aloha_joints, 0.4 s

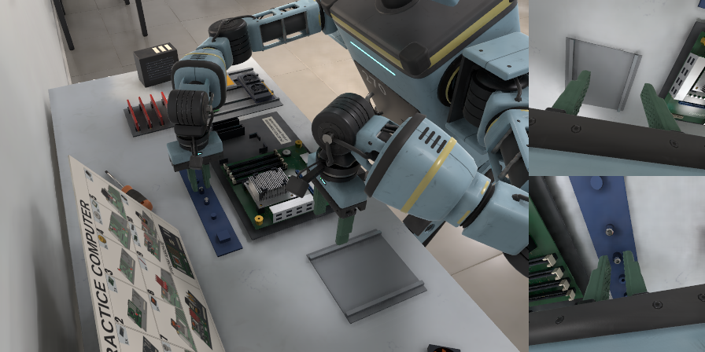R joints 113 9 -84 69 -99 91 -30, 584 -24 38, 0 0 -100, 100 0 0, 18. L joints 116 62 -71 121 96 -104 60, 432 292 153, 1 0 -100, 1 -100 0, 67. Torso joints 357. Base. Camera 739 734 732, -29 -69 -66, -92 40 -2
[2.029, 1.084, -1.238, 2.112, 1.674, -1.814, 1.040, 0.61, 1.966, 0.154, -1.473, 1.203, -1.728, 1.596, -0.528, 0.17, 0.357, 0.000, 0.000, 0.000]

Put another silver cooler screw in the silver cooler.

[2.029, 1.084, -1.238, 2.112, 1.674, -1.814, 1.040, 0.61, 1.961, 0.157, -1.476, 1.207, -1.732, 1.591, -0.528, 0.19, 0.357, 0.000, 0.000, 0.000]
